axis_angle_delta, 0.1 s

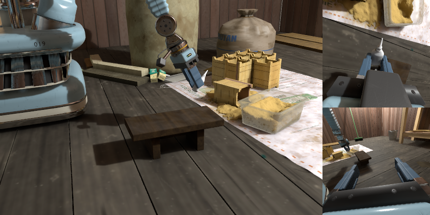R 466 -106 288, 49 87 -7, 87 -48 12, 94. L 441 592 158, 16 41 -90, 97 12 23, 28. Camera 1361 194 468, -89 26 -37, 29 96 -4

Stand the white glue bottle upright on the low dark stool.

right position: 0.0 0.0 0.0; rotation: 0.58 -0.79 0.22 0.1
left position: 2.8 -3.3 0.8; rotation: 0.78 0.02 -0.63 14.6; gripper: 2.4
